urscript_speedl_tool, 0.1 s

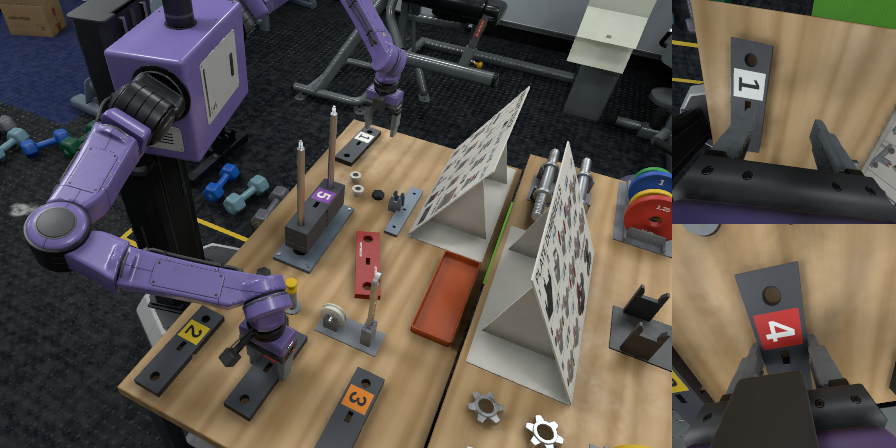R -88 873 511, 0 100 0, 87 0 -49, 58. L 169 803 1255, 0 100 0, 87 -1 -50, 72. Base. Camera 1631, 3 69 72, 100 -5 0

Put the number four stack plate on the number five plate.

speedl(in_tool([-0.001, 0.002, -0.013, 0.00, 0.00, 0.00]), a=5) # right
rq_move(125) # right
speedl(in_tool([0.000, 0.000, 0.000, 0.00, 0.00, 0.00]), a=5) # left
rq_move(60) # left
set_base([0.000, 0.000, 0.00])
